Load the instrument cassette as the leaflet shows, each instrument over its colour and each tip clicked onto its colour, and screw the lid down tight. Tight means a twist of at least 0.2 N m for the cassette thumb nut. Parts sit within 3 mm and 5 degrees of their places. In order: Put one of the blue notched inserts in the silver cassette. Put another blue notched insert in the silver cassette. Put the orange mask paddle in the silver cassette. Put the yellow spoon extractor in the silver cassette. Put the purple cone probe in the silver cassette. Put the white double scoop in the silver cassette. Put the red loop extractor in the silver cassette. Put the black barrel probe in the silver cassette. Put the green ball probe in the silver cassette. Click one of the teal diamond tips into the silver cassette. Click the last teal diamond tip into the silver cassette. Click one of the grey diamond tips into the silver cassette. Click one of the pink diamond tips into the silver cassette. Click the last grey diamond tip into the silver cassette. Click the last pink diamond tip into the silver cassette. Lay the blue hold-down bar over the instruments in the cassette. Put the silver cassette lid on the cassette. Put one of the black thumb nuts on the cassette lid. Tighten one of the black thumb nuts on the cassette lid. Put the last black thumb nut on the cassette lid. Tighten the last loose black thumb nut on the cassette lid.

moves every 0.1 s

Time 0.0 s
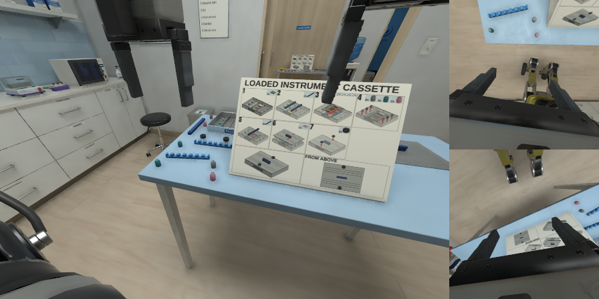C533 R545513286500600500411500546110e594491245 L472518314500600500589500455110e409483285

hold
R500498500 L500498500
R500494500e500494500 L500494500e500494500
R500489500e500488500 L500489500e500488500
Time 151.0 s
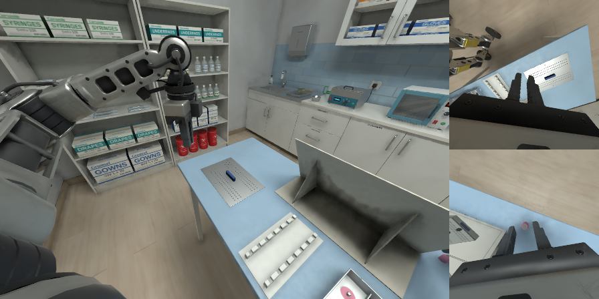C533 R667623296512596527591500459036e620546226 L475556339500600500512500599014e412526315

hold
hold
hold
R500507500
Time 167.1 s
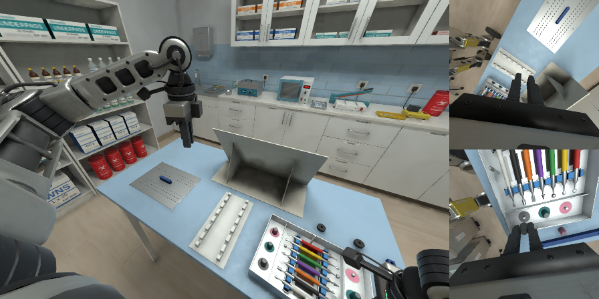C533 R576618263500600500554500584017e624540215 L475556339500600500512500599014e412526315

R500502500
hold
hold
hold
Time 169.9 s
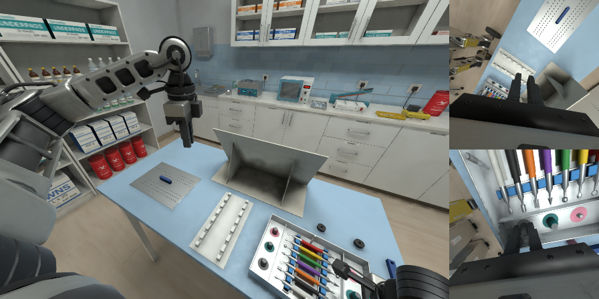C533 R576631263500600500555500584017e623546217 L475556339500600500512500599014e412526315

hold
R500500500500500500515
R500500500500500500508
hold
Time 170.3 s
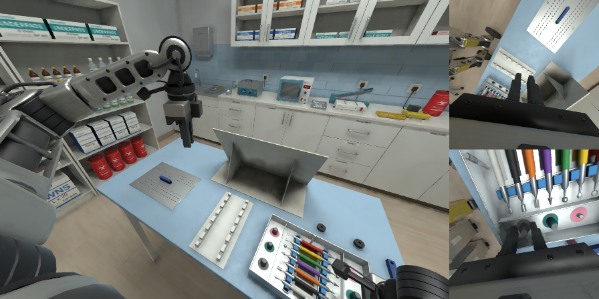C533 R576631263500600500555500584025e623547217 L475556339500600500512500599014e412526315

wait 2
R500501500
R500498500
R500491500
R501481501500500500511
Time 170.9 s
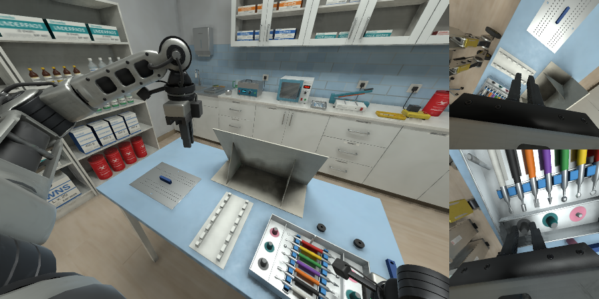C533 R576630263500600500555500584025e623546217 L475556339500600500512500599014e412526315

R503472502
R508470504499501500500
R518477508499503500500
R529487512500505500500
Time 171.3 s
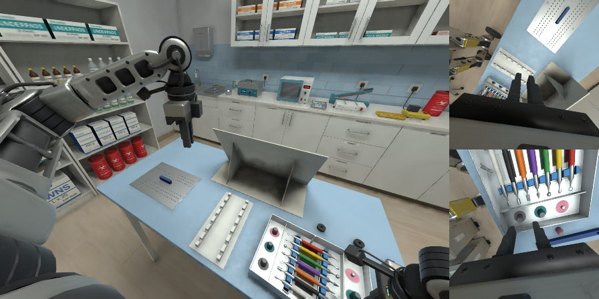C533 R580618265500600499556500583036e625541213 L475556339500600500512500599014e412526315

R539496517500506500500
R544503518500506500500
R540507517500506500500
R531510513500505500500
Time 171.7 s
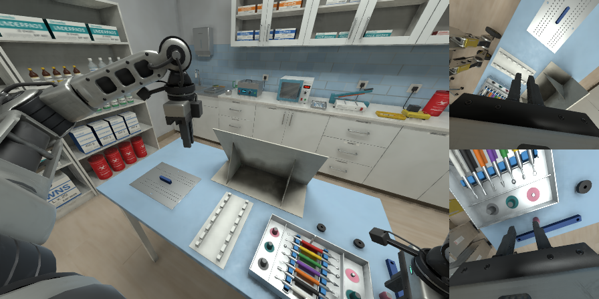C533 R597618272500600500564501577036e625540210 L475556339500600500512500599014e412526315

R520513509500503499500
R511513505500502499500e499502506
R505509502e500498503
Re500501500
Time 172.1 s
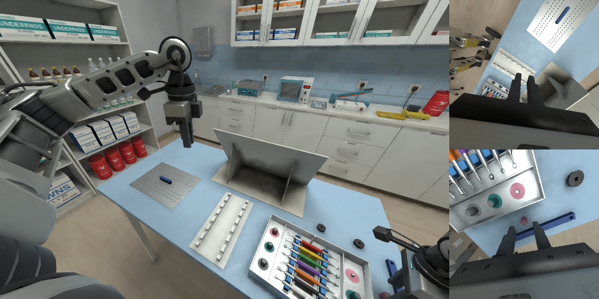C533 R603624275500600499566501575036e625541212 L475557339500600500512500599014e412526315

R500501500
hold
hold
R500507500
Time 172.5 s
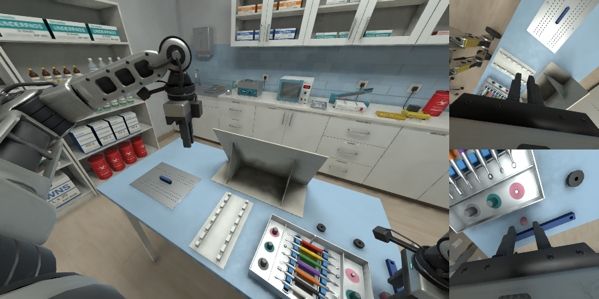C533 R603624275500600499566500575036e625541212 L475556339500600500512500599014e412526315

R500513499501500501500
R499515499
R500514500
R500511500
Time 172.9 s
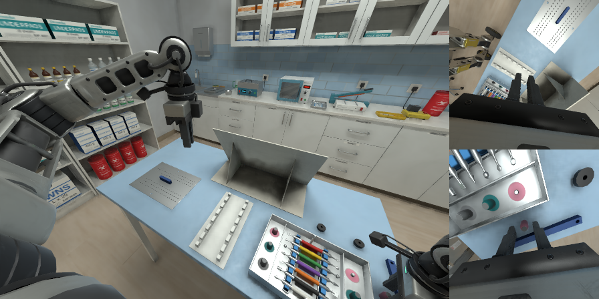C533 R603630275499600500566500575036e624544213 L475556339500600500512500599014e412526315

R500507500
R500504500
R500502500
hold
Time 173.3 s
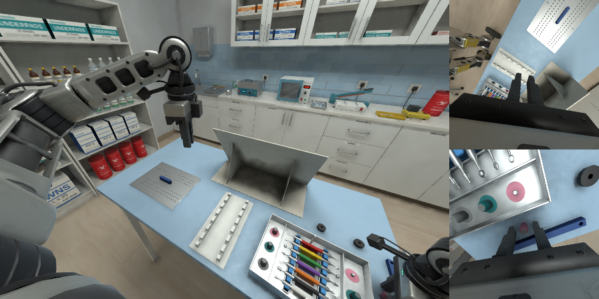C533 R603632275500600500566500575036e624545213 L475556339500600500512500599014e412526315

R500500500500500500475
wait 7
R500500500500500500493
hold
hold
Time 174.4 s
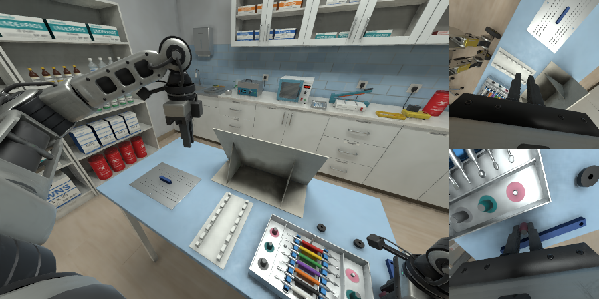C533 R603632275500600500566500575017e624545213 L475556339500600500512500599014e412526315

R500492500
R499481500
R498470501500498500500e502486496
R496464504500496500500e501484500
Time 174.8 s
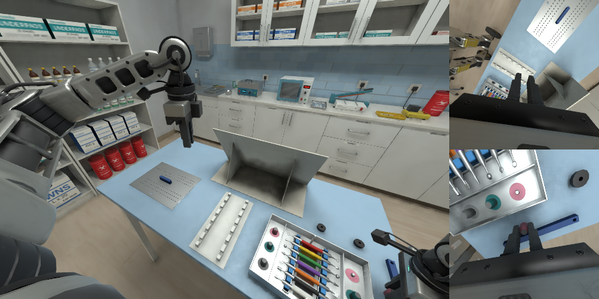C533 R603624275500600500565500576017e625541212 L475556339500600500512500599014e412526315

R490469510500490500500
R483479516500484500500
R479490520500481500500
R478499520499480500500
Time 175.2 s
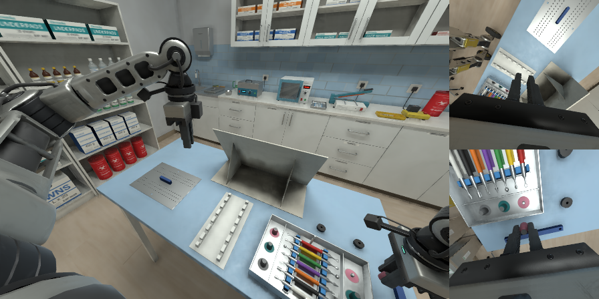C533 R597615281500600500548500588017e624538218 L475557339500600500512500599014e412526315

R482507516500484500500
R488510510501490500500
R495509505501495500500
R499505502500498500500
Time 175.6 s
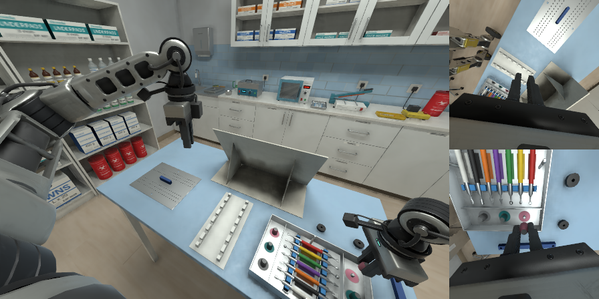C533 R591618286500600500532500595017e622540225 L475557339500600500512500599014e412526315

hold
R500501500
hold
hold
R500509500
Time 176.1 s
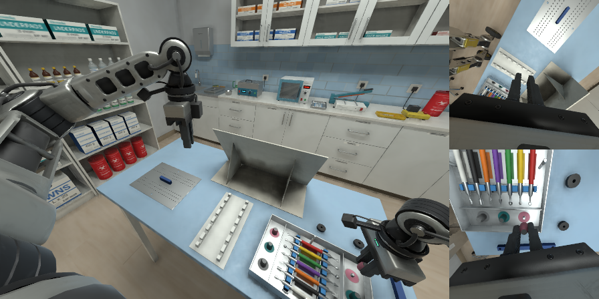C533 R591619286500600500532500595017e622540225 L475557339500600500512500599014e412526315

R499517500
R499521500
R500520500
R500516500
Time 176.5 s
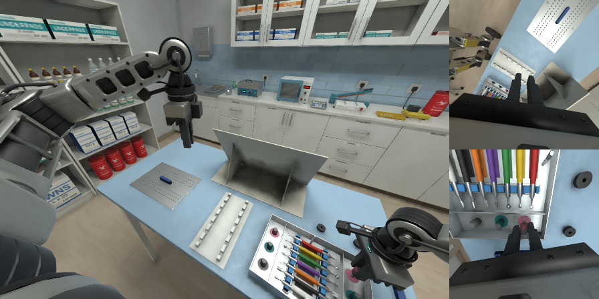C533 R591627286500600500532500595017e621544227 L475557339500600500512500599014e412526315

R500510500
R500505500
R500503500
hold
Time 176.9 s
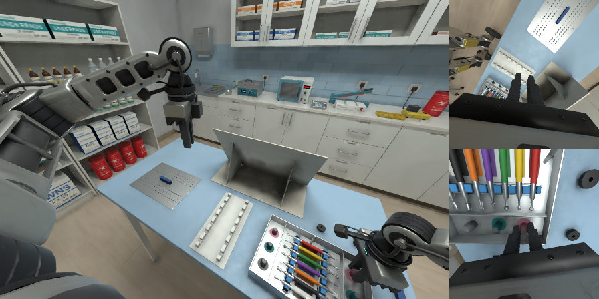C533 R591630286500600500532500595017e620546227 L475557339500600500512500599014e412526315

hold
R500504500
R500507500
R500508500
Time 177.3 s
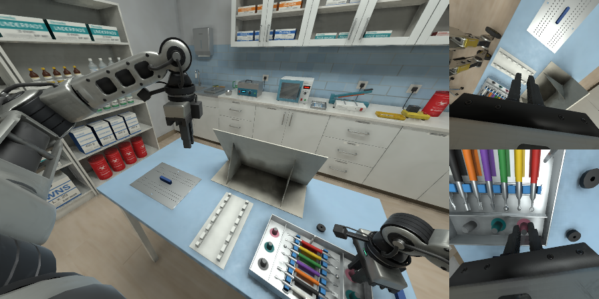C533 R591631286500600500532500595017e620546227 L475557339500600500512500599014e412526315

R500508500
R500506500
hold
R500504500
R500502500
hold
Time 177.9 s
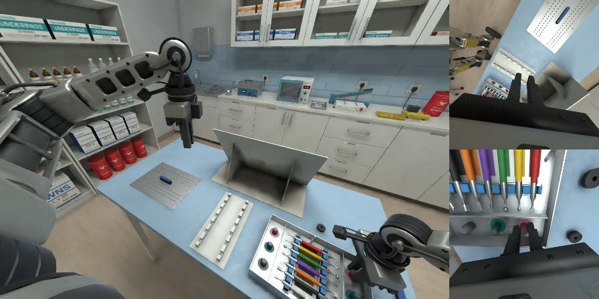C533 R591632286500600500532500595017e620547227 L475557339500600500512500599014e412526315

hold
R500500500
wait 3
R500500500500500500515
R500500500500500500508
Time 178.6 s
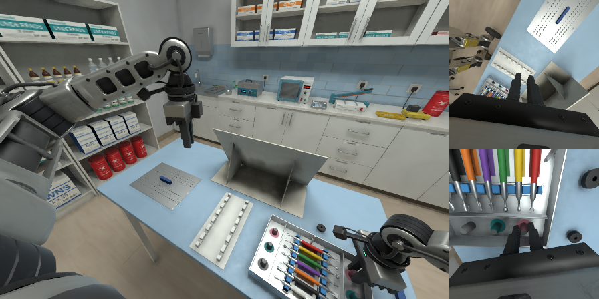C533 R591632286500600500532500595031e620547227 L475557339500600500512500599014e412526315

hold
hold
hold
R500494500
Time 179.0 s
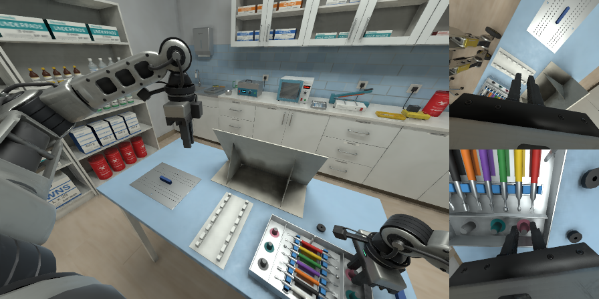C533 R591631286500600500532500595025e620547227 L475557339500600500512500599014e412526315

R500485500500500499509
R501476500500499499500
R502470499500497500500
R504474498500492500500
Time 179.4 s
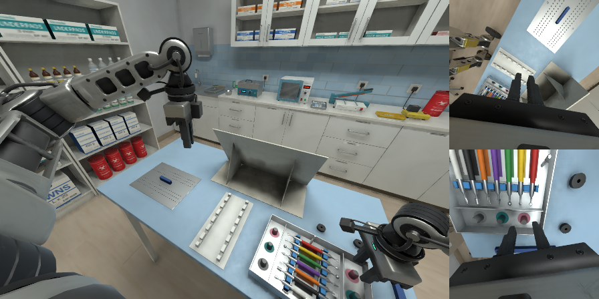C533 R591620286500600500528500596034e621542225 L475557339500600500512500599014e412526315

R507482496500487500500
R512491494499479500500
R516498492499472500500
R518500491500468500500
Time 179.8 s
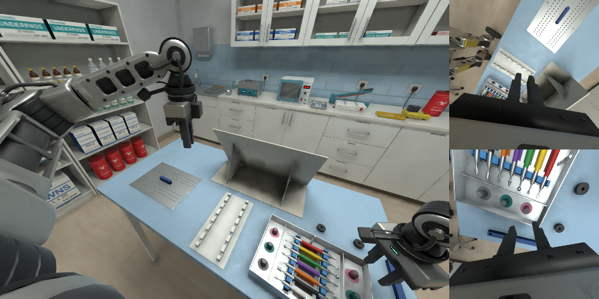C533 R597617283500600500494500600034e623540221 L475557339500600500512500599014e412526315

R520500490500466500500
R520500489500465500500
R520500490500465500500
R519501490500466500500e502495489
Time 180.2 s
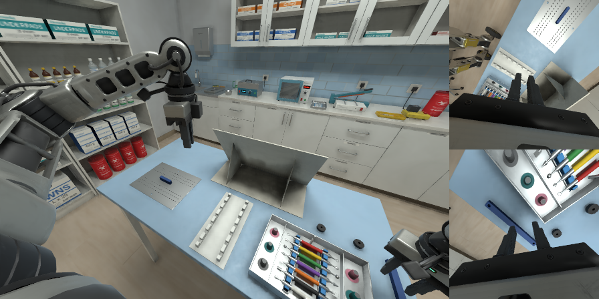C533 R606617279500600500445500583034e625539213 L475557339500600500512500599014e412526315

R518503490500467500500
R516506492500471500500
R514510493499476500500
R510513495499483499500
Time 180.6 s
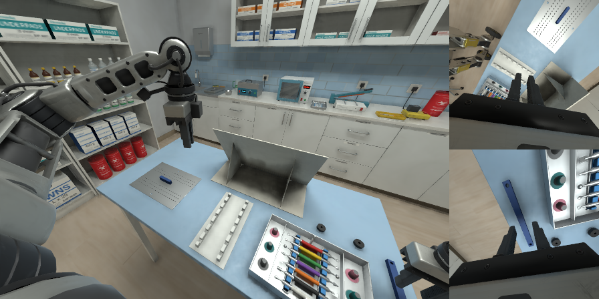C533 R612620275500600500417500555034e625538210 L475557339500600500512500599014e412526315

R506515497500489499500
R503513498
R501508499500498500500
hold
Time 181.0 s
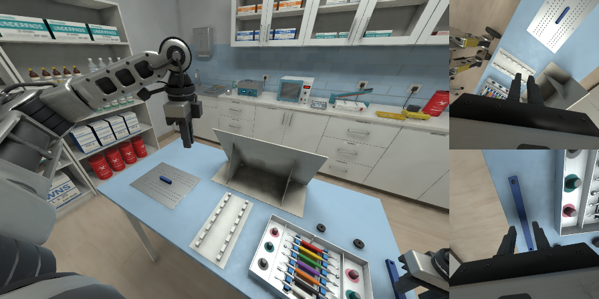C533 R613625274500600500413500549034e625540210 L475557339500600500512500599014e412526315

R500501500
hold
hold
R500506500
R499513500
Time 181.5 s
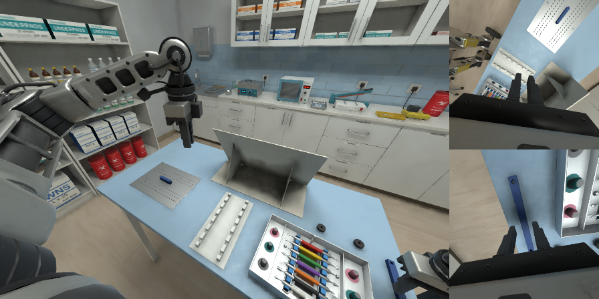C533 R614627274500600500413500549034e625541210 L475557339500600500512500599014e412526315

R499515500
R500513500
R500510500
R500507500
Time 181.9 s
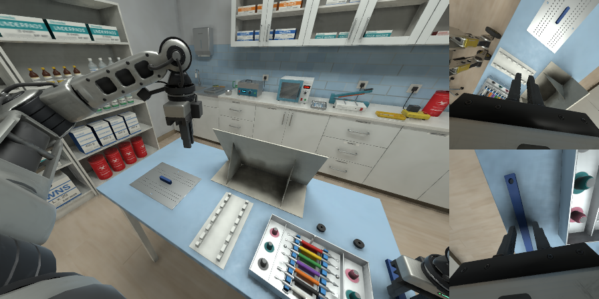C533 R613632274500600500413500549034e624543212 L475557339500600500512500599014e412526315

R500504500
R500502500
R500501500
hold
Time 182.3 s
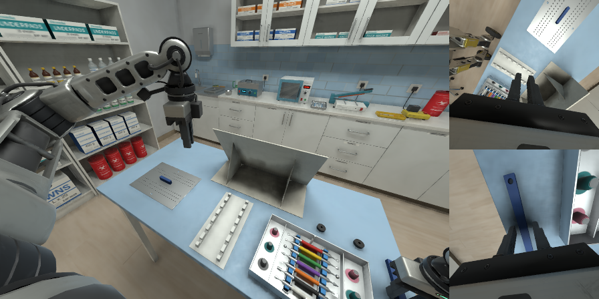C533 R613633274500600500413500549034e624543212 L475557339500600500512500599014e412526315

R500500500500500501476
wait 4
R500500500500500500494
hold
hold
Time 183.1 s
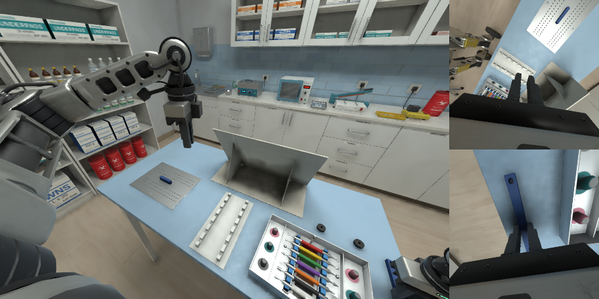C533 R613633274499600500413500549015e624544212 L475557339500600500512500599014e412526315

R500492500
R500482500
R498472501
R494467502
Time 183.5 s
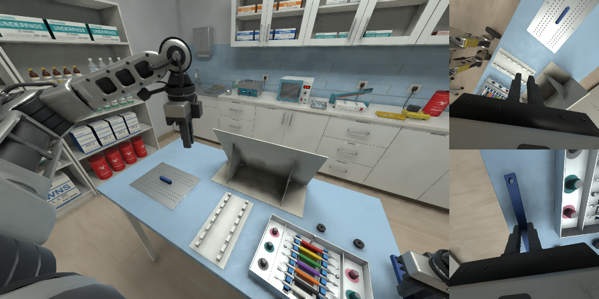C533 R613624275500600500413500549015e625541210 L475557339500600500512500599014e412526315

R486469505500501500500
R475477507e500489507
R462487511500501500500
R452494514500502500500
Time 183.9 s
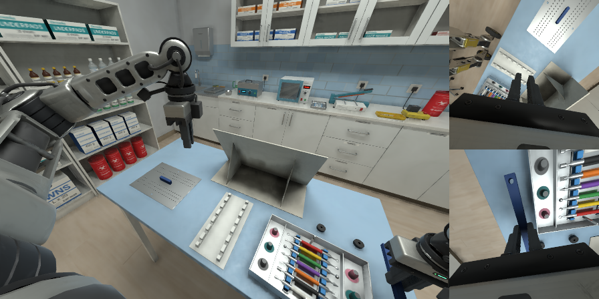C533 R600616278500600500414500550015e625537213 L475557339500600500512500599014e412526315

R445498516500502500500
R443498516500502500500
R444498516500502500500
R448499515e483501541
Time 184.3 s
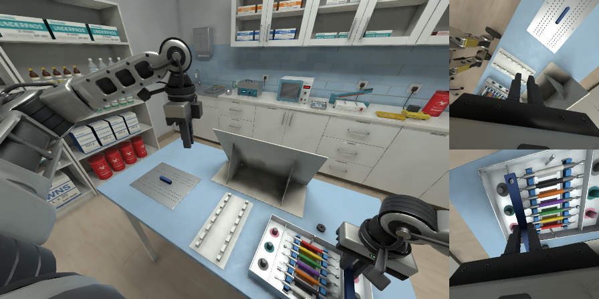C533 R575615285500600500415500553015e620539230 L475557339500600500512500599014e412526315

R455502513500501501500
R464504511500502501500
R475506507
R484507504
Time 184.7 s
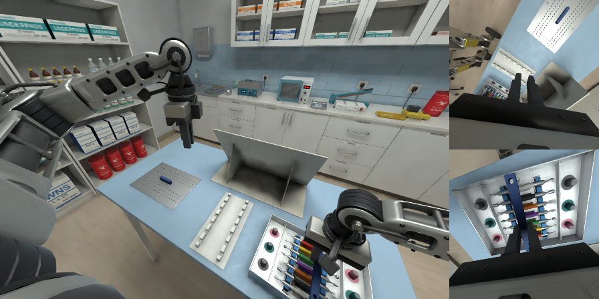C533 R561617289500600500416500554015e613541242 L475557339500600500512500599014e412526315

R491506503501500500500
R497505501
hold
hold
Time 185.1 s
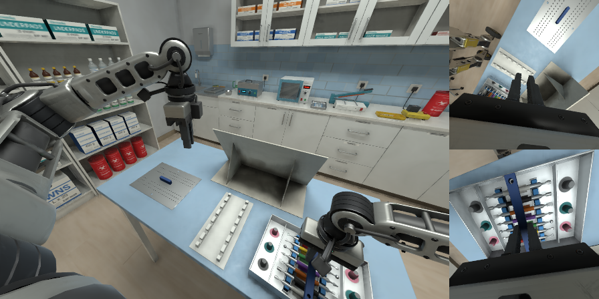C533 R560619290500600500416500554015e612542244 L475557339500600500512500599014e412526315

hold
hold
R500503500
R499506500
R499507500
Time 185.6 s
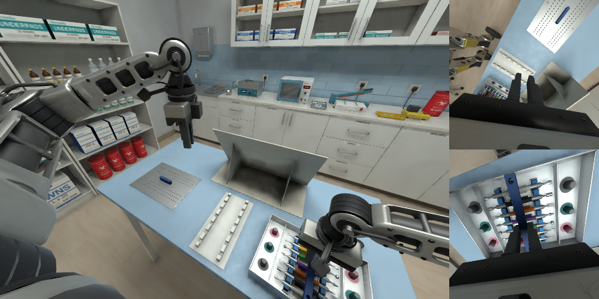C533 R560620290500600500416500554015e612543244 L475557339500600500512500599014e412526315

R500505500
R500503500
R500502500
hold
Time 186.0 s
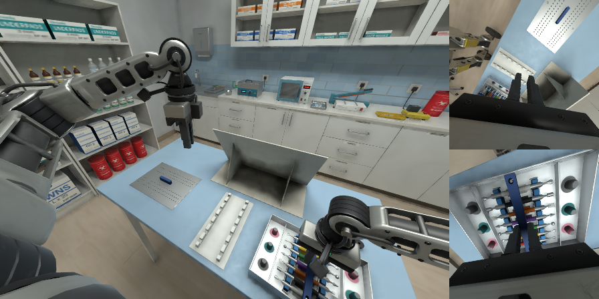C533 R560622290500600500416500554015e611544244 L475557339500600500512500599014e412526315

hold
hold
R500505500
R500510500
R500512500
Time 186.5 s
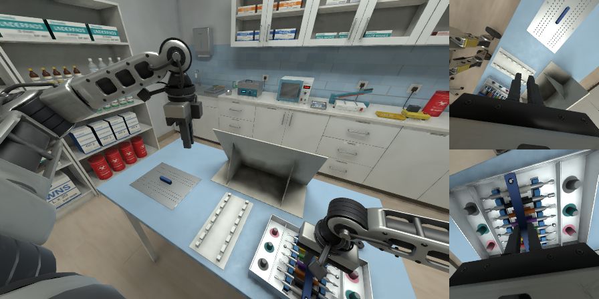C533 R560624290500600500416500554015e611545245 L475557339500600500512500599014e412526315

R500510500
R500508500
R500506500
R500504500
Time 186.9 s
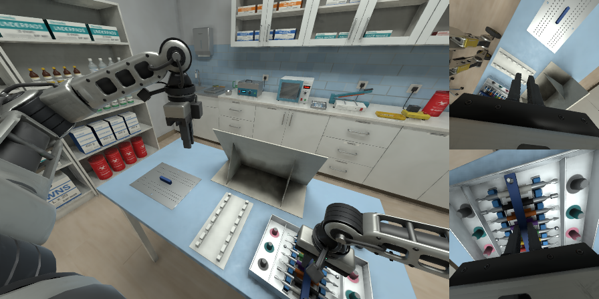C533 R560628290500600500416500554015e611547245 L475557339500600500512500599014e412526315

R500503500
hold
hold
R500500500500500500500
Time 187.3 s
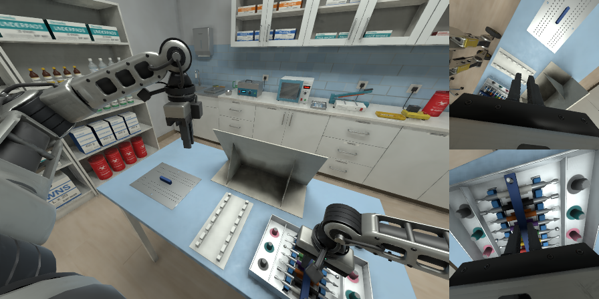C533 R560628290500600500416500554015e610547245 L475557339500600500512500599014e412526315

hold
hold
hold
R500500500500500500514
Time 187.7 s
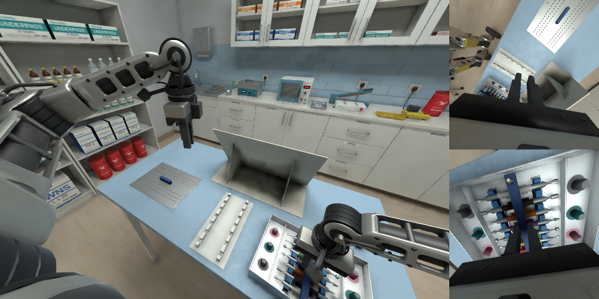C533 R560628290500600500416500554015e610547245 L475557339500600500512500599014e412526315

R500500500500500500511 L499501501500500500522
L495505504500501500500
R500499500 L490512508500502500500
R500492500 L483521514500504500500
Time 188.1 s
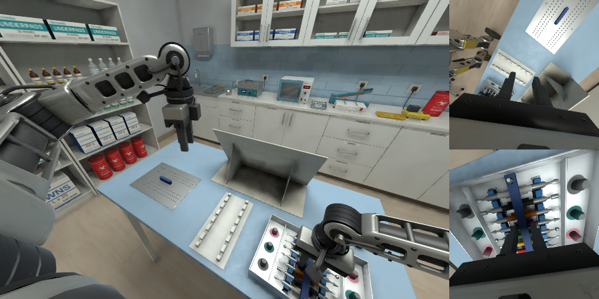C533 R560628290500600500416500554026e610547245 L473559341500600500514500599036e410528314

R501484500 L477528519500506500500
R502477499500501500500 L471535524500507500500
R505473496500502500500 L468539527500507500500
R515477488500506500500 L466541528501508500500
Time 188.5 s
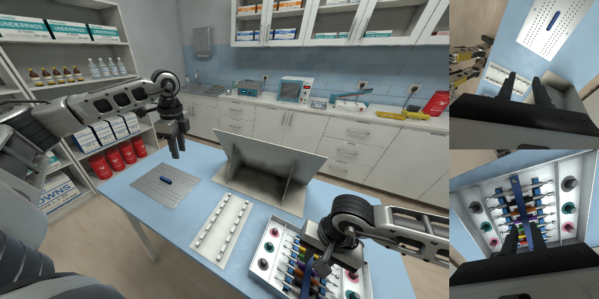C533 R561619289500600500417500555026e613542243 L461574351500600499523501597036e404533309

R525484480500510500500 L466541528501508500500
R535486472500514500500 L466541528500508500500
R542484466500517500500 L466541529500508500500
R546483463499519500500 L467541528501509500500
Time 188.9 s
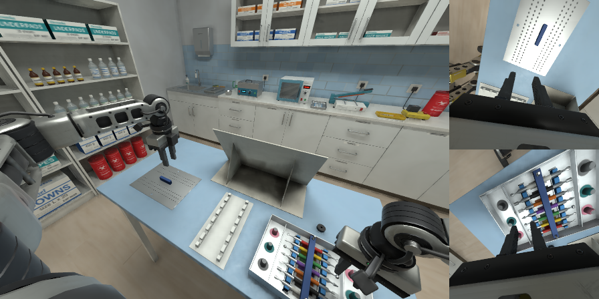C533 R575612277500600501430499571026e622538225 L446592364500600499535501594036e401537307

R546483463499519500500 L468541527501508500500
R545484464499518500500 L470543525501507500500
R543485465499517500500 L474543523501507500500
R538486469500515500500 L481539517501505500500e512509509
